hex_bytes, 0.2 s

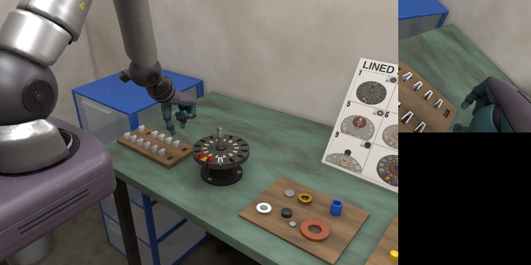R -89 488 917, 0 100 0, 57 0 82, 15, tips 15 26 124, 15 68 125, 6 43 73, -10 40 66, -22 39 60. Base. Camera 592, -3 48 87, 100 6 0

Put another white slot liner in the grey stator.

8DB8A791A81580C8ADD83800800800800800800800800800800800800800800800800800800
